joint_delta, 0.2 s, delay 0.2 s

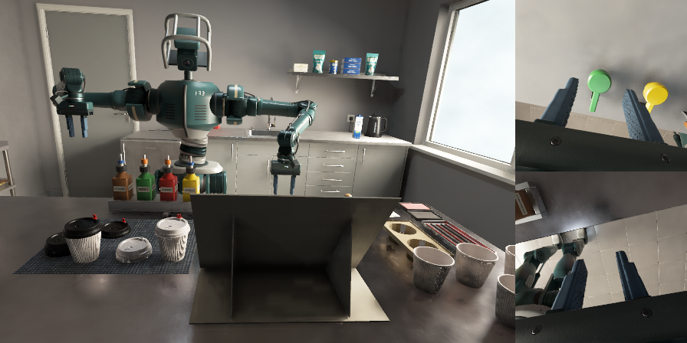R joints 115 95 -94 131 -77 108 38, 278 -379 262, 0 0 -100, 1 -100 0, 36. L joints 78 86 -96 114 81 -74 30, 352 414 76, 1 0 -100, 2 -100 0, 54. Torso joints 506. Base. Camera 1456 225 467, -96 7 -27, 6 100 5

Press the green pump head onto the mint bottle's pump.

L456479477473473559496500 B500500500
